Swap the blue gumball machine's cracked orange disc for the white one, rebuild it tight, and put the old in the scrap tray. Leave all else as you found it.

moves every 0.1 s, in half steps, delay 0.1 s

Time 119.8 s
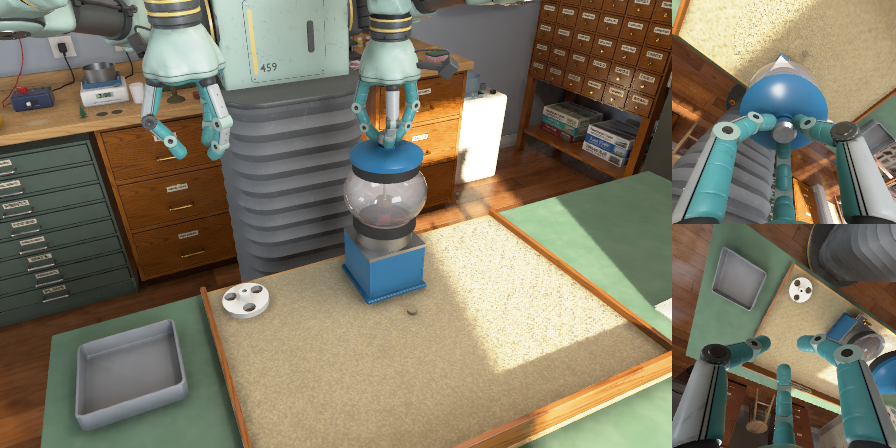C534 R454567400500600500593500537036t500474647i522513647m478513647e390524425 L519580432500600500513500401023t500519646i517491646m483490646e576528473

L497496503500356500500
L497496503500356500500e497536489
L497496503500354500500
L499496501500354500500
L499496501500354500500
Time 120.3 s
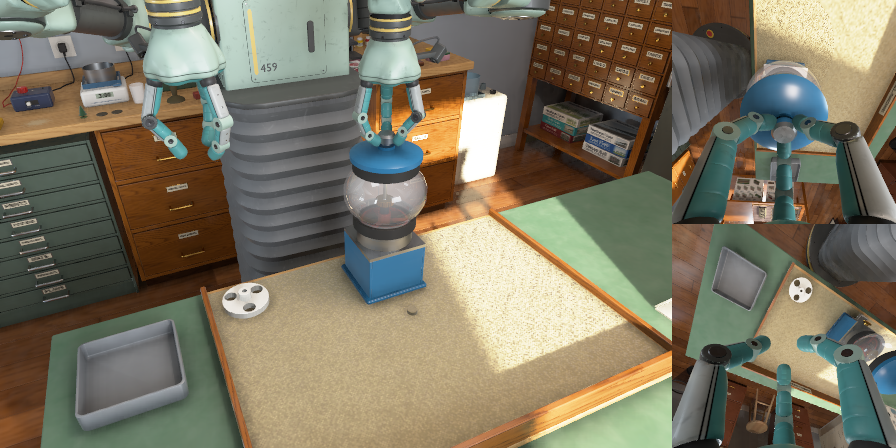C534 R454567400500600500593500537036t500474647i522513647m478513647e390524425 L519580433500600500589500454023t500519646i516491646m483490646e576533472

L499496501500354500500
L499496501500354500500
L500496500500354500500
L500496500500354500500
L500496500500362500500
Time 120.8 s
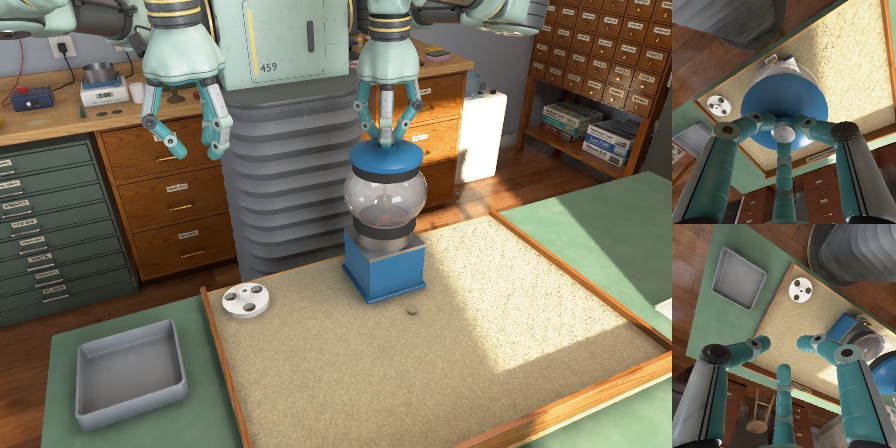C534 R454567400500600500593500537036t500474647i522513647m478513647e390524425 L519580433500600500588500547023t500519646i516491646m483490646e575539470

L500496500500398500500
L500496500500440500500
Lt500486494i482506491m516513490
hold
hold
